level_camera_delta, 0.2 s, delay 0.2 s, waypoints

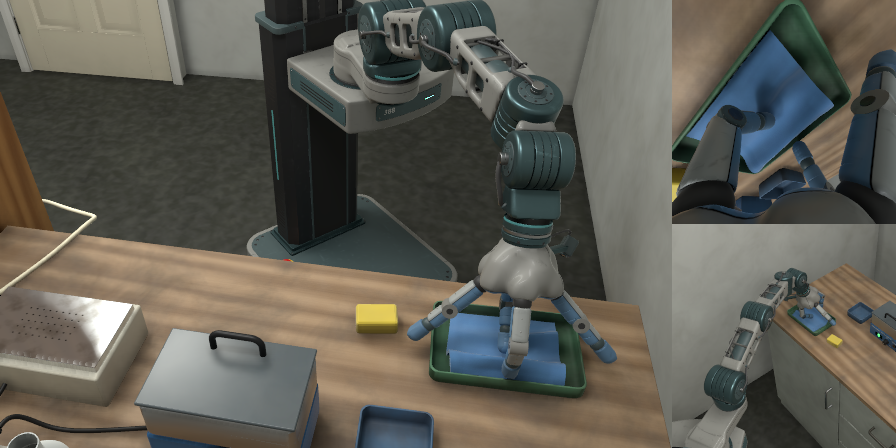R 220 675 543, -6 93 -37, -15 -37 -92, 41, tips 0 -29 157, 124 0 139, 0 31 157, -124 0 138. Camera 1508, -1 64 77, 100 1 0

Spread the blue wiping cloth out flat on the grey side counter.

R500503500501501500486t500507497i498500502m500487495r502500502
